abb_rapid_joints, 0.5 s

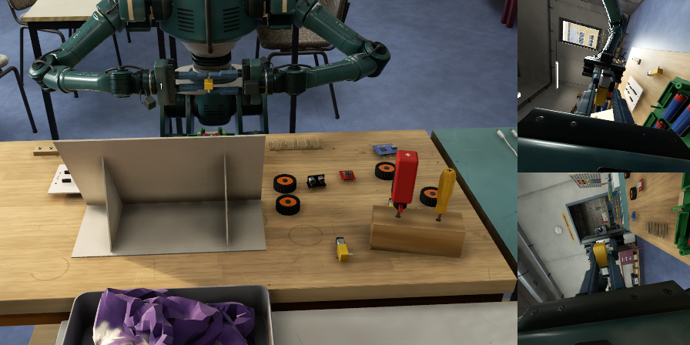R joints 36 51 -50 121 -44 36 -162, 365 -16 213, 0 100 0, 0 0 -100, 18. L joints 46 53 -61 119 -33 32 -171, 373 12 211, 0 -100 0, 0 0 -100, 30. Torso joints 405. Base. Camera 1807 39 844, -84 5 -54, 6 100 0
T_ROB_R: MoveAbsJ [36.1,50.6,-49.9,120.7,-44.3,35.7,-162.3], vmax, fine, tool0;
T_ROB_R: g_MoveTo 18.0;
T_ROB_L: MoveAbsJ [45.6,52.8,-61.1,118.7,-33.4,32.3,-171.4], vmax, fine, tool0;
T_ROB_L: g_MoveTo 30.0;
Set_torso [405.4];
Set_base [0.0,0.0,0.0];

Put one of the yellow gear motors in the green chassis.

T_ROB_R: MoveAbsJ [38.1,53.3,-48.6,120.1,-49.4,40.1,-155.7], vmax, fine, tool0;
T_ROB_R: g_MoveTo 11.8;
T_ROB_L: MoveAbsJ [40.8,54.8,-54.6,117.8,-33.5,37.4,-171.1], vmax, fine, tool0;
